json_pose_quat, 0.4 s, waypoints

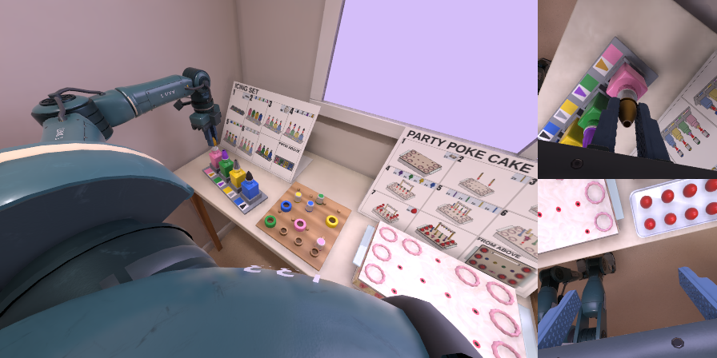R 300 -361 293, 0 0 -100, 0 -100 0, 110. L 413 569 148, 0 0 -100, 95 32 0, 19. Base. Head 38 46. Camera 93 50 534, 55 43 -72, 62 -79 0
{"right": {"position": [0.300, -0.361, 0.293], "rotation": [0.000, -1.000, 0.000, 0.000], "gripper": 0.110}, "left": {"position": [0.413, 0.569, 0.148], "rotation": [0.000, -0.582, -0.813, 0.000], "gripper": 0.019}, "base": [0.000, 0.000, 0.000], "head": [0.664, 0.804]}

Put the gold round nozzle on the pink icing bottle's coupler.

{"left": {"position": [0.413, 0.568, 0.145], "rotation": [-0.001, -0.586, -0.811, -0.001], "gripper": 0.015}, "head": [0.662, 0.804]}
